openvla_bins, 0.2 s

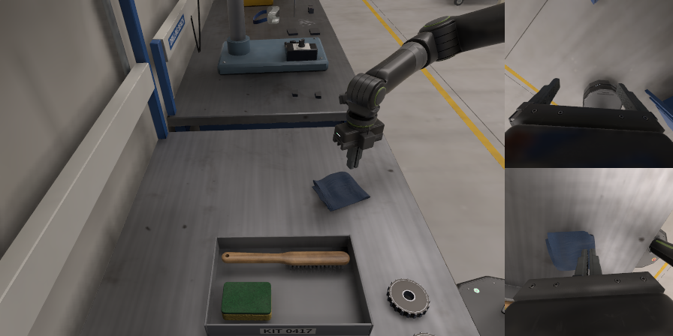R 264 -13 890, 5 76 65, 94 -25 22, 3. L 626 489 299, 5 76 65, -69 -44 57, 110. Camera 1547, -5 -76 -65

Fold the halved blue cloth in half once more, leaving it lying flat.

128 128 128 128 128 128 15 128 128 128 128 128 128 255
